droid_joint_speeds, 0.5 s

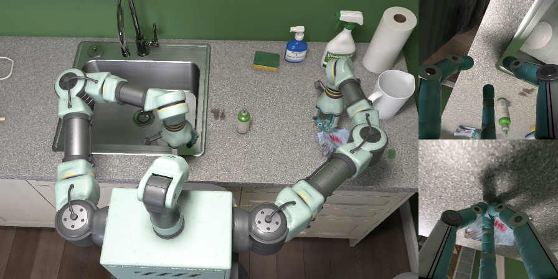R joints 85 53 -93 64 -127 117 -112, 508 -465 938, -24 0 -97, -10 -99 3, 0, tips 0 -9 149, 5 3 149, -8 4 149. L joints 95 16 -80 126 -120 119 127, 335 20 1070, 0 0 -100, 54 84 0, 46, tips 0 31 147, 27 -15 146, -27 -15 146. Torso joints 409. Camera -235 -117 2169, 48 4 -88, 4 -100 -2

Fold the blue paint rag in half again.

[0.01, 0.00, 0.00, 0.01, 0.00, 0.01, 0.00, 0.46, 0.000, -0.103, 0.012, 0.108, 0.062, 0.019, -0.102, 0.058, 0.019, 0.00, 0.00, 0.00, 0.00, 0.00, 0.00, 0.00, 0.67, 0.000, 0.000, 0.000, 0.000, 0.000, 0.000, 0.000, 0.000, 0.000, 0.000]
